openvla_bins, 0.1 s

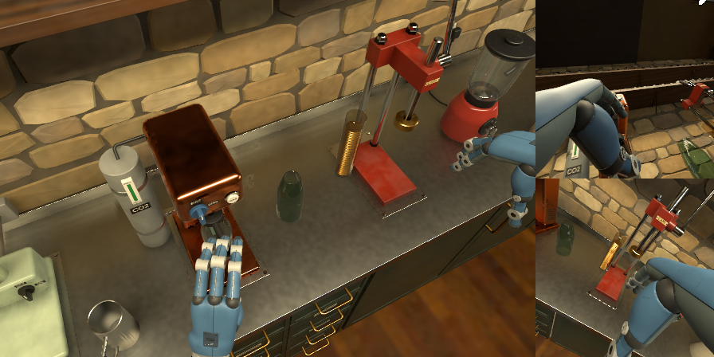R 534 30 940, 0 59 81, -45 -72 53, 154, tips 26 -17 196, 37 167 198, 7 168 200, -22 168 194. L -81 192 929, 11 -81 58, 0 59 81, 100, tips 26 -13 198, 37 -137 200, 7 -140 200, -22 -138 194. Camera 1048, 0 -59 -81

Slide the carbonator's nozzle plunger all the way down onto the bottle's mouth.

128 128 128 128 128 128 255 128 128 128 128 128 128 128 128 128 128 128 128 127 133 118 128 128 128 151 128 128 128 128 128 128 128 129 127 128 128 128
